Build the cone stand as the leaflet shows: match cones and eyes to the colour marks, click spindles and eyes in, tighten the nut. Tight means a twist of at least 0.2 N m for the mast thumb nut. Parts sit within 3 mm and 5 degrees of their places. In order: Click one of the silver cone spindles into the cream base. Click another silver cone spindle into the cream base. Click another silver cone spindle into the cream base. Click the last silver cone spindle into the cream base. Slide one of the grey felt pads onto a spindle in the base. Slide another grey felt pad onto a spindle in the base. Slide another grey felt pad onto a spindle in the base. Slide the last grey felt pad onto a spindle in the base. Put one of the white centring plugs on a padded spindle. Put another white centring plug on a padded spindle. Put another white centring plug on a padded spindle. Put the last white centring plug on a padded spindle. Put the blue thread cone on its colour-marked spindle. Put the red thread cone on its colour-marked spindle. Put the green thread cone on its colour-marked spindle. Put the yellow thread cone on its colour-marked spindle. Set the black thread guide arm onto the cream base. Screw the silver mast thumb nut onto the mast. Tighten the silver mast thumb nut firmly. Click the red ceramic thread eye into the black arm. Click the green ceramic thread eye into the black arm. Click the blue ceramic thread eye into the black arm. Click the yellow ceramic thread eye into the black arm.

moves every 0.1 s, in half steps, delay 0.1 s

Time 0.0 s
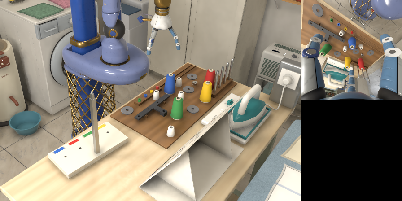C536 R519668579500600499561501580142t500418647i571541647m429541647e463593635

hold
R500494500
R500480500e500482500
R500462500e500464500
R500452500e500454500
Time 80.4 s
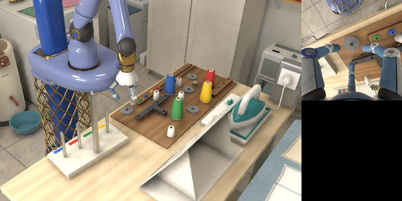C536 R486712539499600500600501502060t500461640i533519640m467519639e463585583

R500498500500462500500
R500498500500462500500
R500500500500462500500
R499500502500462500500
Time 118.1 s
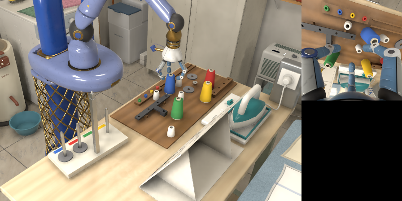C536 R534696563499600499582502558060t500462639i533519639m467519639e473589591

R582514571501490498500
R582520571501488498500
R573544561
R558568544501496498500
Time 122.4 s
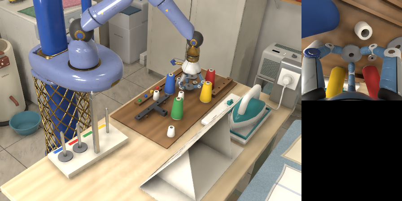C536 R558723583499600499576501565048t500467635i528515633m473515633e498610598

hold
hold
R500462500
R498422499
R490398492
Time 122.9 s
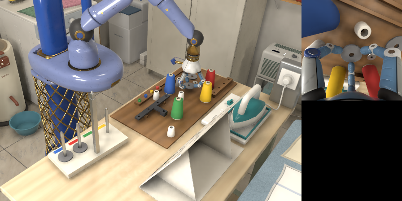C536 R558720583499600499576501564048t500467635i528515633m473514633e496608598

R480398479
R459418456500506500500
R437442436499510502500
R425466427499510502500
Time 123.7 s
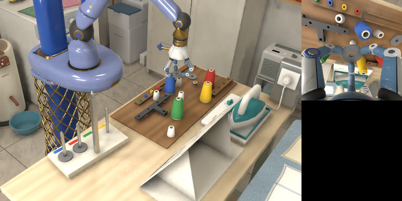C536 R537695563500600498582501557048t500467635i528515633m473515633e475590592

R412490418499510502500
R415490421499510502500
R415492421499510502500
R417494422499510502500
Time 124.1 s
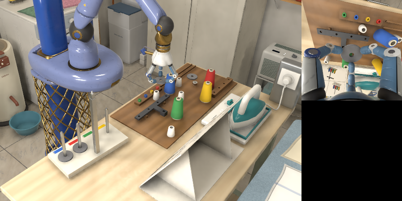C536 R519693547500600499586501551048t500467635i528515633m473515633e466586587

R417492422499510502500
R418490420499510502500
R417490416500510500500
R419490416500510500500
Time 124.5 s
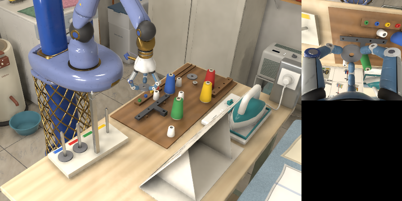C536 R501692530499600499590501544047t500467635i528515633m473515633e460584582

R422490420499512502500
R418490420499512502500
R414492419497510501500
R414492419497510501500e499512465
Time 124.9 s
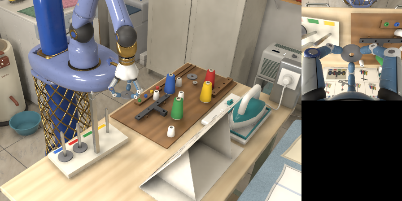C536 R485689513499600500593501537047t500467635i528515633m473515633e457585575

R417488417499510502500
R418488418500510500500
R421494423498510499500
R434512439497508501500
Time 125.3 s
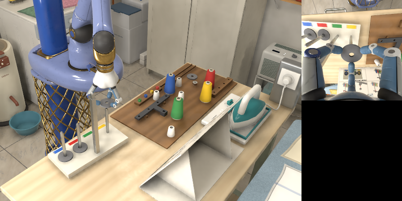C536 R467687496499600500595501530047t500467635i528514633m473515633e456588566

R455530461499506502500
R478526480
hold
Ri495498498
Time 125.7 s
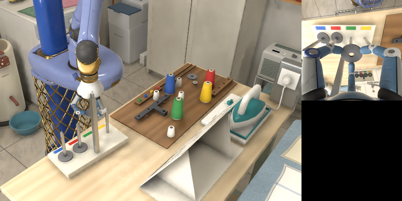C536 R457691487499600500597501526047t500467635i528514633m473515633e456592558

hold
R501502498
R501508498
R502516501
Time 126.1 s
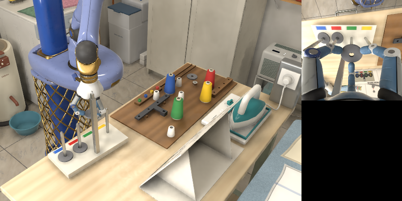C536 R456692487499600500597501526047t500468635i528515633m473515633e456592558

R502528501
R500538500
R500556500498500499500
R500572500
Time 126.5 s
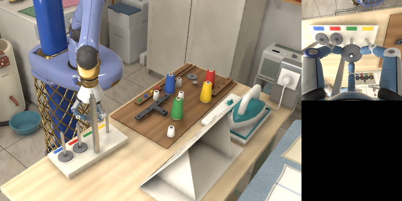C536 R457697487499600500597501526047t500468635i528515633m473515633e457594556

R500574500e518528471
R500568500
R502548501
R500532500
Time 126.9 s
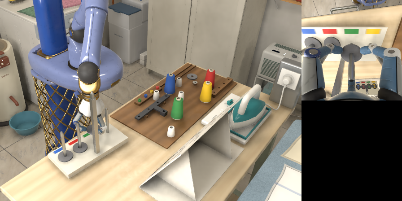C536 R457712487499600499597501526047t500468635i527515633m473515633e460599550

R500514500
hold
hold
Rt500503498i497499499m502499499
Rt500501500i499500500m501500500
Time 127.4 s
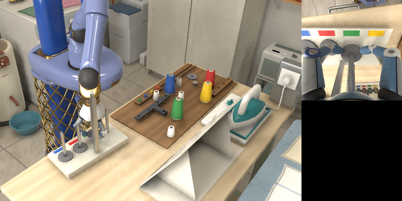C536 R457716487499600499597501526047t500468635i527515633m473515633e460601548

Rt500499501i501500500m499500500
Ri501501500m499501500
Rt500497503i502501501m498501501
Rt500495505i506504507m494504507
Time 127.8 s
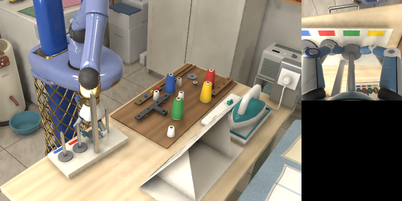C536 R457716487499600499597501526048t500467635i528515633m472515633e460601548

Rt500493507i507504509m493504509
Rt500495504i505504507
Rt500495503m498502503
Rt500499500
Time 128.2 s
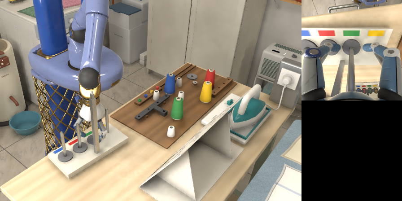C536 R457716487499600499597501526064t500460642i535519641m465519641e460601548

Rt500498501
Rt500502499
hold
hold
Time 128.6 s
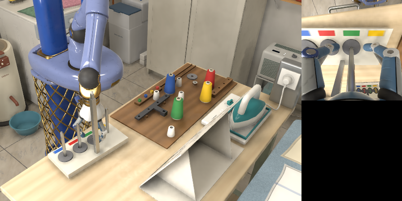C536 R457716487499600499597501526065t500459643i535520642m465520642e460601548

hold
R500464500
R500428500
R503400503
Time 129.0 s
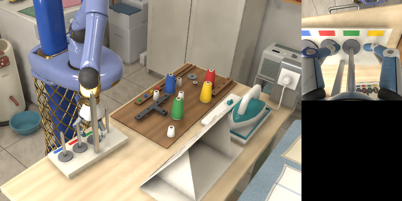C536 R457716487499600499597501526064t500461642i535520642m465520642e460600549

R508394507t500501498i498499498m502499498
R519398523t500503499i496498499m504498499
R535418542t500501498i498499498m502499498
R556450561t500502500i497498500m503498500
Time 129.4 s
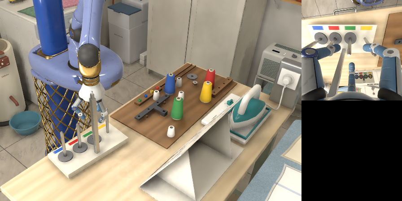C536 R459693489499600498597501526061t500462641i533519641m467519641e456591560

R571480576502498501500t500500499i501500499m499500499
R576500584t500502500i498499499m502499499e507482554
R574508585502498501500t500499499i501501499m499501499
R573510587
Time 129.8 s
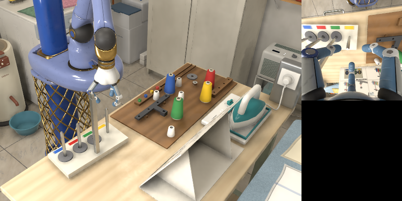C536 R472687503499600498596502527057t500463640i532518640m468518640e455585572

R568508583503498499500i502501500m498501500
R570508584503496499500
R573510583
R576510586
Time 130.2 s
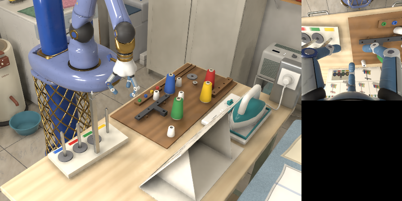C536 R487689521499600499596502528060t500462639i533519640m467519639e455583581

R575510588
R573508587501498498500
R569508586
R569510586
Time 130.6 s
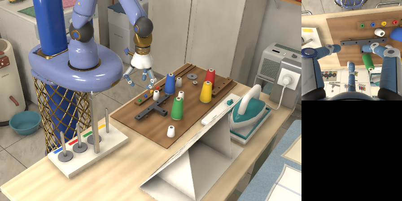C536 R503691539499600498596502529060t500462639i533519640m467519639e457582587

R572512584502498501500
R574512585e535510527
R574510585501498498500e536512529
R572510589501498498500
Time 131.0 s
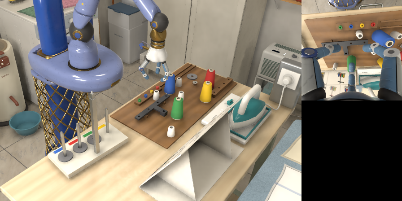C536 R518693557498600499595502530060t500462639i533519640m467519639e463584592

R571508588501498498500
R572508589501496498500
R573508587
R574508585
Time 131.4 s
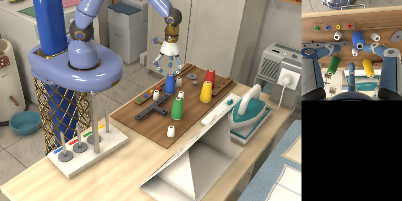C536 R533695576498600499595502532060t500462639i533519640m467519639e470587598

R572510584
R568508583501498498500
R569508581
R571512582501498498500e548540536
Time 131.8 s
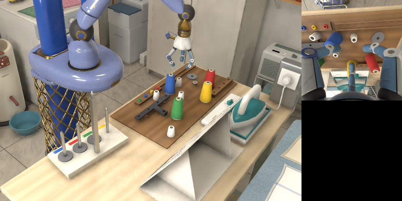C536 R546697591498600498595502532060t500462639i533519640m467519639e480593604

R570522579501496498500e552548538
R562546572e553554534
R547568555e550556526
R527578530e541550516
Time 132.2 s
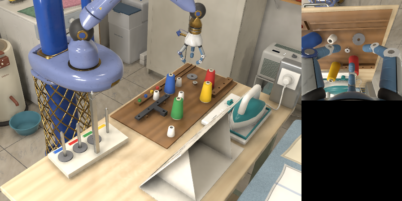C536 R561700608498600498594502534060t500462639i533519640m467519639e491603611

R511576511e529538507
R503548499e516520502
hold
hold
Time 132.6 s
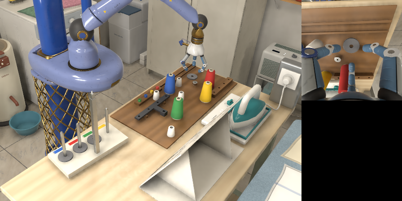C536 R566717614499600499594502534060t500462639i533519640m467519639e497612614

hold
R500500500
hold
R500508500
R501526498
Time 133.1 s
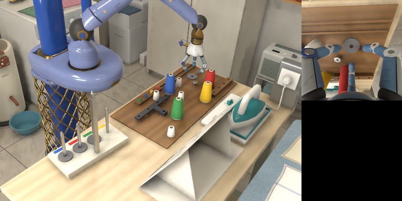C536 R566717614499600499594501534060t500462639i533519640m467519639e497611614

R499540497
R498546499
R500538500
R499528502
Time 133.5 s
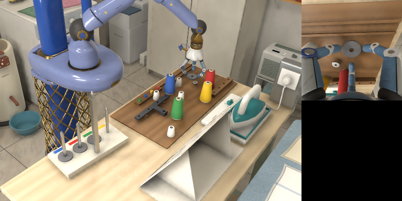C536 R566724614499600499594501534060t500462639i533519640m467519639e500615614

R499516502t500504496i496498494m504497494
R500508500t500506494
R500508500i496497494m504498494
R500504500i496497497m504498497
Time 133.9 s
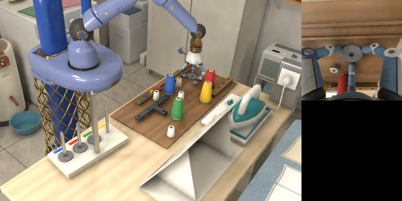C536 R566728614499600499594501534053t500465636i530517635m470517635e501617614

Rt500500502i499499500m501500500
R500500500t500499504i496498499m504498499
Rt500501503i495497499m505497499
Rt500502501i494497497m506496497
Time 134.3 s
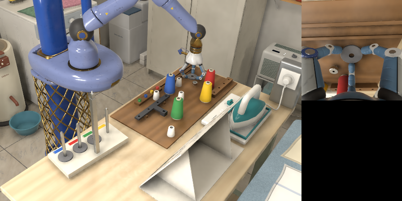C536 R566728614499600499594501534051t500466635i529516634m471516634e501617614

Rt500504498
Rt500505498
hold
R500502500i496498499
R500500500
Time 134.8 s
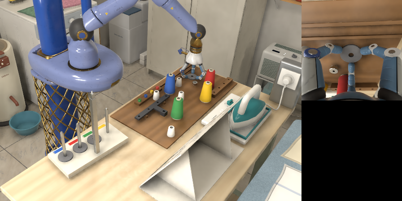C536 R566728614499600499594501534048t500467636i527515632m473515633e501617614

hold
R500498500
hold
R502498501
hold
Rt500505497i494497498m505496498
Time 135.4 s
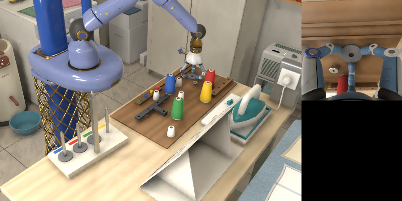C536 R566728614499600499594501534048t500467636i527515633m473515633e501617614

hold
hold
R498496499
R498492499i495497498
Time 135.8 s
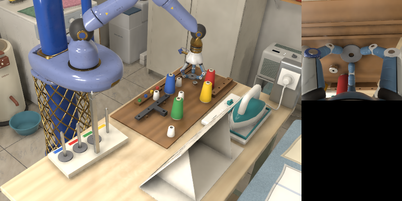C536 R566728614499600499594501534048t500467635i527516633m472515633e501617614

R500488500t500504499i496497498m505496498
R500486500
R500480500
R500476500i496497499m504496498
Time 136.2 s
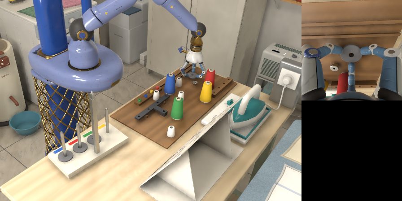C536 R566726614499600499594501534048t500467635i527516633m473515633e500616614

R500482500
R500492500
hold
hold
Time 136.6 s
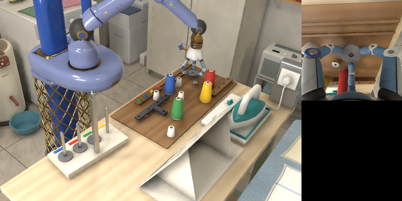C536 R566722614499600499594501534048t500467635i527515634m472515633e499614614

R499466497
R496430494
R484408481
R469410464
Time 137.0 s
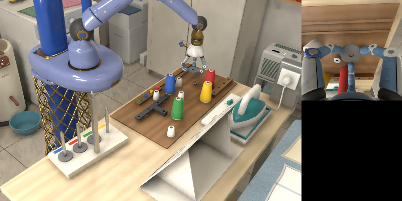C536 R566715614500600499594501534048t500467635i527515634m472515633e497610613

R452430442501502503500
R435452425
R428470416499502502500e447452470
R426478415499502502500e448456473
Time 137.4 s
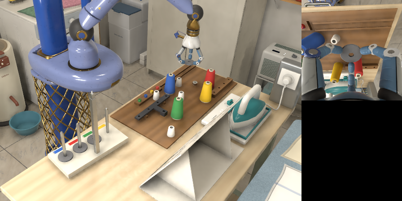C536 R557701603499600499594501534048t500467635i527515634m472515633e486598607

R425482412499502502500t500503499i494497497m507497497
R426482410499502502500
R427484413499502502500
R427484413499502502500
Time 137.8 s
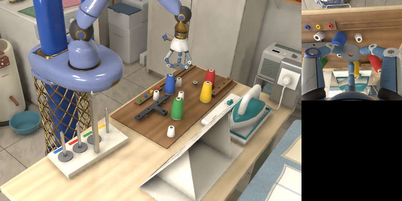C536 R541696585500600499595501532047t500467635i527515633m473514633e475590600

R427486413499502502500t500504498
R426486415499502502500
R427488417499502502500
R427488417499502502500
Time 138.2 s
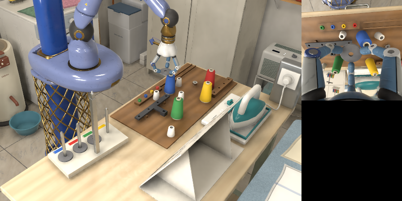C536 R526693567500600499595501531047t500467635i527515633m473514633e465585594

R429484414499502502500
R428482411
R426484410499502502500
R426486410499504502500
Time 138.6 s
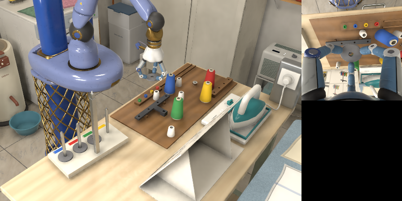C536 R511690549499600499595501530047t500467635i527515633m473514633e458582589

R429486414
R428484416
R428482416500502500500e497504481
R429484412
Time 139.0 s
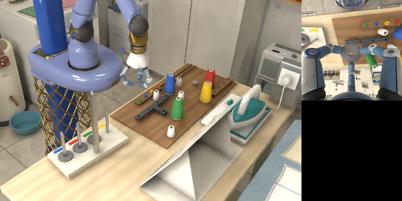C536 R495687531499600500596501528047t500467635i527515633m473515633e454582585

R429486412499502502500
R428486409
R428496411497502501500
R431510414
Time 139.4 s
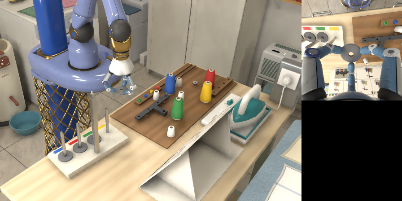C536 R480684512499600500596501527047t500467635i527515633m473515633e455584578

R447534438497502501500
R467552463
R486540486
hold
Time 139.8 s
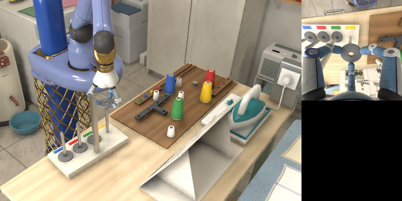C536 R469690499499600500597501526047t500467635i527515633m473515633e457588568

hold
hold
R503506499
R504514500
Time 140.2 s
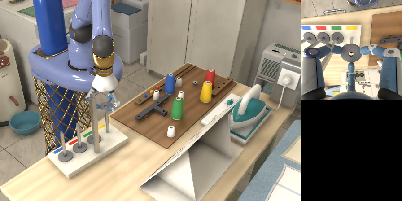C536 R468692498499600499597502526047t500467635i527515633m473515633e458588567

R504526500
R502538501
R500558500
R500574500
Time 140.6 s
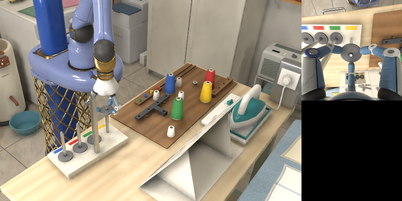C536 R469697498499600499597502526047t500467635i527515633m473515633e459590565

R503572499
R502562501e522526472
R502544501e516520481
R500530500t500504497m505496498e510514487
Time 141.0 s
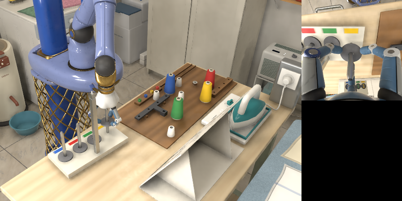C536 R469712498498600499597502526047t500467635i527515633m473514633e464595558

R500516500
hold
hold
Rt500503499i496498498m505498498
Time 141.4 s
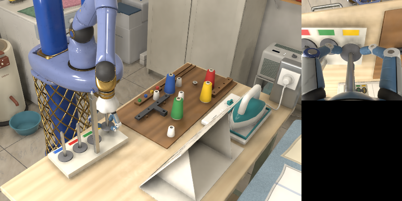C536 R469716498499600499597502526047t500466634i527515633m473514633e465597556

Rt500501500i499499500m502499500
Rt500499501i501500500m499500500
Ri501501500m499501500
Rt500497503i502502501m498501501
Rt500496505i506504507m494504507
Rt500494507i507504509m493505509
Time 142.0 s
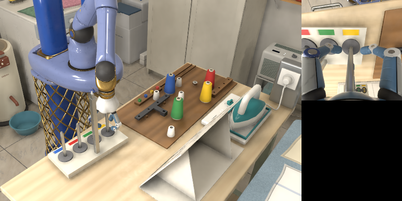C536 R469716498499600499597502526049t500465636i528516633m472514633e465597557

Rt500494506
Rt500498502m498503503
Rt500498502
Rt500501499
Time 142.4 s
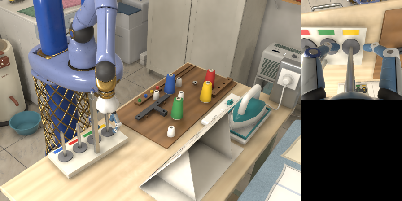C536 R469716498499600499597502526065t500459643i535520642m465519642e465597556

Rt500501499
hold
hold
hold
